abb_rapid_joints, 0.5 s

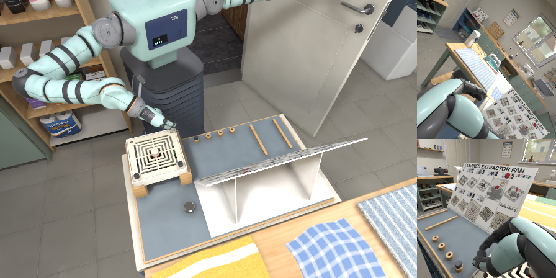R joints 41 84 -28 123 95 -49 75, 482 -205 1010, -2 64 -77, 100 4 0, 5, tips 13 26 104, 14 49 105, 6 38 53. L joints 19 84 36 93 -88 83 -121, 467 415 1278, 31 -95 -10, -86 -32 40, 81, tips 13 10 103, 18 -89 104, 3 -89 105. Torso joints 220. Base. Camera 984 -410 1630, -49 34 -80, 58 82 -1
T_ROB_R: MoveAbsJ [40.8,83.9,-27.6,123.1,95.2,-48.6,74.8], vmax, fine, tool0;
T_ROB_R: g_MoveTo 4.5;
T_ROB_R: Set_thumb [13.0,26.4,103.9];
T_ROB_R: Set_index [14.1,49.2,104.9];
T_ROB_R: Set_middle [5.5,37.9,53.0];
T_ROB_L: MoveAbsJ [19.5,84.0,35.7,92.8,-87.6,83.1,-121.0], vmax, fine, tool0;
T_ROB_L: g_MoveTo 80.6;
T_ROB_L: Set_thumb [12.7,10.3,103.3];
T_ROB_L: Set_index [17.8,-89.0,104.3];
T_ROB_L: Set_middle [3.4,-89.5,105.3];
Set_torso [219.6];
Set_base [0.0,0.0,0.0];

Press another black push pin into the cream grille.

T_ROB_R: MoveAbsJ [36.6,85.0,-26.4,121.4,98.9,-45.0,66.1], vmax, fine, tool0;
T_ROB_R: g_MoveTo 0.0;
T_ROB_R: Set_thumb [13.7,36.9,100.6];
T_ROB_R: Set_index [15.0,38.6,100.7];
T_ROB_R: Set_middle [5.5,37.9,52.8];
T_ROB_L: MoveAbsJ [19.5,84.1,35.7,92.9,-87.7,83.1,-120.9], vmax, fine, tool0;
Set_base [0.0,-0.2,0.0];
